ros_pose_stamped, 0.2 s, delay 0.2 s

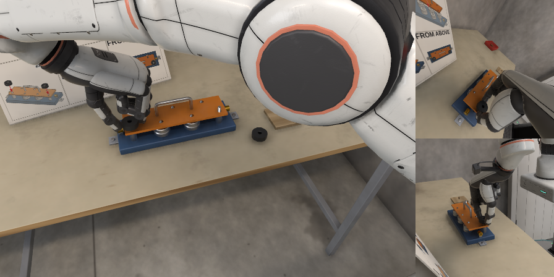R 641 342 77, 0 0 -100, 10 -100 0, 16, tips 21 41 176, 22 92 178, 9 64 89, -14 60 80, -31 59 72. Camera 139 359 507, 65 -25 -72, -36 -93 0
pose: {position: {x: 0.6409, y: 0.3424, z: 0.0765}, orientation: {x: -0.999, y: -0.048, z: 0.002, w: 0.000}}
gripper: {position: 0.0156}
thumb: {thumb_x: 0.0213, thumb_y: 0.0413, thumb_z: 0.1763}
index: {index_x: 0.0217, index_y: 0.0925, index_z: 0.1782}
middle: {middle_x: 0.0094, middle_y: 0.0640, middle_z: 0.0891}
ring: {ring_x: -0.0141, ring_y: 0.0604, ring_z: 0.0798}
little: {little_x: -0.0310, little_y: 0.0595, little_z: 0.0724}

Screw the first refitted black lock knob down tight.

pose: {position: {x: 0.6398, y: 0.3423, z: 0.0764}, orientation: {x: -0.999, y: -0.037, z: 0.000, w: -0.001}}
gripper: {position: 0.0013}
thumb: {thumb_x: 0.0217, thumb_y: 0.0432, thumb_z: 0.1753}
index: {index_x: 0.0217, index_y: 0.0904, index_z: 0.1772}
middle: {middle_x: 0.0094, middle_y: 0.0642, middle_z: 0.0893}
ring: {ring_x: -0.0148, ring_y: 0.0601, ring_z: 0.0803}
little: {little_x: -0.0303, little_y: 0.0590, little_z: 0.0728}
